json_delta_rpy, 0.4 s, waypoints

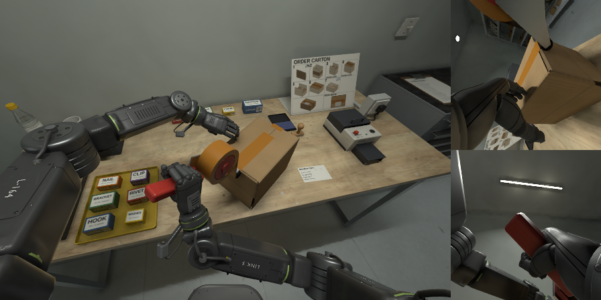R 360 135 1224, 72 66 20, 11 -40 91, 0, tips 17 43 92, 18 31 68, 4 26 68, -6 19 65, -14 24 75. L 604 2 1079, 38 -36 -85, 45 88 -17, 73, tips 13 3 104, 18 -82 105, 3 -82 105, -11 -82 103, -23 -82 89. Base. Head 0 49. Camera 129 1 1536, 66 0 -75, 0 -100 0

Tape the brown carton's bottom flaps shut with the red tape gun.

{"right": {"position": {"x": 4.5, "y": -0.7, "z": -3.6}, "rotation": {"roll": -0.9, "pitch": -0.5, "yaw": 0.1}, "thumb": {"thumb_x": 0.8, "thumb_y": 14.5, "thumb_z": -8.2}, "index": {"index_x": 0.1, "index_y": -2.1, "index_z": -4.3}, "middle": {"middle_x": 0.6, "middle_y": -1.8, "middle_z": -3.7}, "ring": {"ring_x": -0.7, "ring_y": -0.8, "ring_z": -7.0}, "little": {"little_x": 5.0, "little_y": -2.0, "little_z": -5.0}}, "left": {"position": {"x": 0.1, "y": 1.2, "z": -6.9}, "rotation": {"roll": 1.5, "pitch": -0.4, "yaw": -0.4}, "grip": 0.71, "thumb": {"thumb_x": 0.1, "thumb_y": -0.1, "thumb_z": 0.0}, "index": {"index_x": 5.1, "index_y": 12.7, "index_z": 0.9}, "middle": {"middle_x": 0.0, "middle_y": 0.6, "middle_z": 0.0}, "ring": {"ring_x": 0.0, "ring_y": -0.2, "ring_z": 0.0}, "little": {"little_x": 0.1, "little_y": -0.2, "little_z": 0.1}}, "base": {"forward": 0.2, "left": 0.2, "turn_left": 0.0}, "head": {"pan": -0.1, "tilt": 0.0}}
